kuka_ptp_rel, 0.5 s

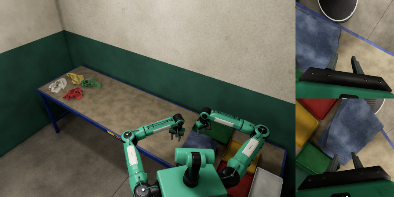R joints 109 59 -99 112 102 -94 43, 524 -306 249, 0 -1 -100, -16 99 -1, 44. L joints 90 5 -79 92 91 -102 56, 515 -93 230, 0 1 -100, 51 86 1, 43. Torso joints 602. Base. Camera -448 337 1470, 76 -16 -63, -21 -98 0

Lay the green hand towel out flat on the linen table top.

SET_base({forward 66.8, left 126.7, turn_left -4.53})
